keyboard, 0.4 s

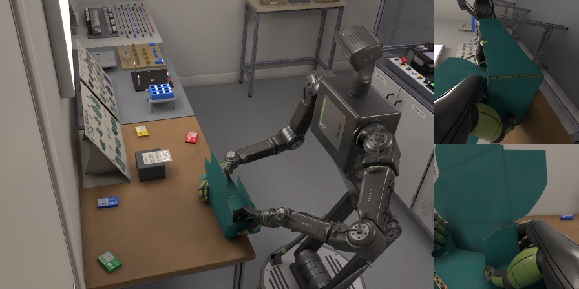R 42 1263 1327, 5 51 -86, -81 -49 -33, 57, tips 32 18 123, 21 90 125, 4 91 125, -12 85 122, -27 87 109. L 124 1244 1151, -66 73 -15, 27 5 -96, 17, tips 16 -38 121, 21 -71 126, 4 -69 125, -13 -66 122, -27 -67 109. Base. Camera 1278, 2 60 80, 100 -4 0

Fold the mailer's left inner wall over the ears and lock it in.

R> z13 L> x17 thumb 1 -6 -2 index 0 4 -1 middle 0 4 0 ring 1 5 -2 little 0 2 0
